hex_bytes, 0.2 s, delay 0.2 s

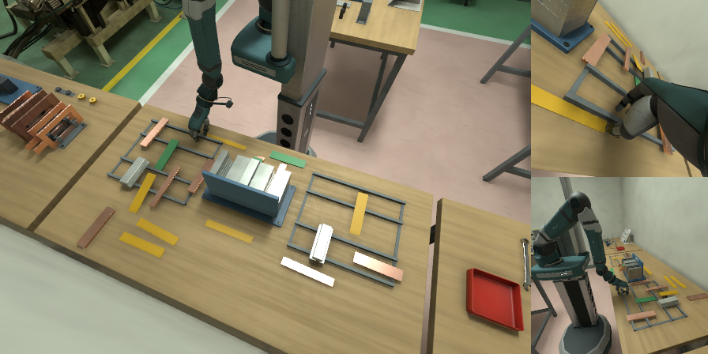R -269 826 670, -9 100 0, -59 -5 -80, 17, tips 15 25 124, 15 69 126, 6 44 74. Base. Camera 842, -1 87 50, 100 1 0

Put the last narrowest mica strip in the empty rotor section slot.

8A17DE7EC7FD806793CA2800800800800800800800800800800800800
